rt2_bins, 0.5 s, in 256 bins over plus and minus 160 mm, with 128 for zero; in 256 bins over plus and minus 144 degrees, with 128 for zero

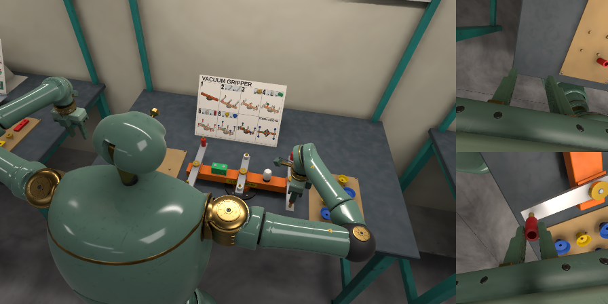R 330 -440 160, 0 -2 -100, 98 -18 0, 20. L 390 402 243, 0 0 -100, -1 -100 0, 45. Base. Camera -317 -293 1019, 68 11 -72, 18 -98 3

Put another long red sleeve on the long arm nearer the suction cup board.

0 128 128 104 128 128 128 230 128 128 128 128 128 128 151 128 128 128
